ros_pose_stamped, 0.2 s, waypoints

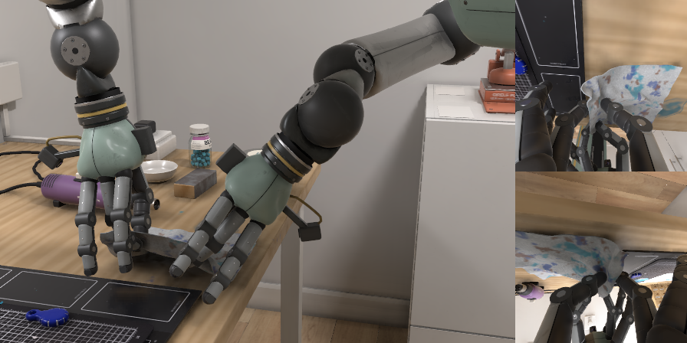R 274 355 38, 32 61 -72, -87 49 3, 0, tips 0 -1 140, 23 103 129, 0 13 148, -23 103 129. L 327 410 53, -15 -15 -98, 70 -71 0, 0, tips 0 8 146, 23 -77 145, 0 -7 148, -23 -78 145. Camera -371 639 366, 82 -48 -31, -50 -86 -1
right_pose: {position: {x: 0.2738, y: 0.3553, z: 0.0383}, orientation: {x: -0.463, y: 0.805, z: 0.201, w: 0.312}}
right_gripper: {position: 0.0000}
right_thumb: {thumb_x: 0.0000, thumb_y: -0.0007, thumb_z: 0.1396}
right_index: {index_x: 0.0230, index_y: 0.1026, index_z: 0.1291}
right_middle: {middle_x: 0.0000, middle_y: 0.0134, middle_z: 0.1482}
right_ring: {ring_x: -0.0230, ring_y: 0.1026, ring_z: 0.1290}
left_pose: {position: {x: 0.3266, y: 0.4102, z: 0.0526}, orientation: {x: 0.920, y: 0.378, z: -0.098, w: 0.038}}
left_gripper: {position: 0.0000}
left_thumb: {thumb_x: 0.0000, thumb_y: 0.0080, thumb_z: 0.1455}
left_index: {index_x: 0.0230, index_y: -0.0772, index_z: 0.1448}
left_middle: {middle_x: 0.0000, middle_y: -0.0074, middle_z: 0.1478}
left_ring: {ring_x: -0.0230, ring_y: -0.0779, ring_z: 0.1449}

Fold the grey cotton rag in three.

right_pose: {position: {x: 0.2729, y: 0.3549, z: 0.0375}, orientation: {x: -0.467, y: 0.805, z: 0.200, w: 0.307}}
right_thumb: {thumb_x: 0.0000, thumb_y: 0.0033, thumb_z: 0.1378}
right_index: {index_x: 0.0230, index_y: 0.1025, index_z: 0.1291}
right_middle: {middle_x: 0.0000, middle_y: 0.0081, middle_z: 0.1467}
right_ring: {ring_x: -0.0230, ring_y: 0.1030, ring_z: 0.1285}
left_pose: {position: {x: 0.3252, y: 0.4125, z: 0.0492}, orientation: {x: 0.920, y: 0.379, z: -0.098, w: 0.039}}
left_thumb: {thumb_x: 0.0000, thumb_y: -0.0155, thumb_z: 0.1314}
left_index: {index_x: 0.0230, index_y: -0.0781, index_z: 0.1446}
left_middle: {middle_x: 0.0000, middle_y: 0.0284, middle_z: 0.1242}
left_ring: {ring_x: -0.0230, ring_y: -0.0786, ring_z: 0.1448}
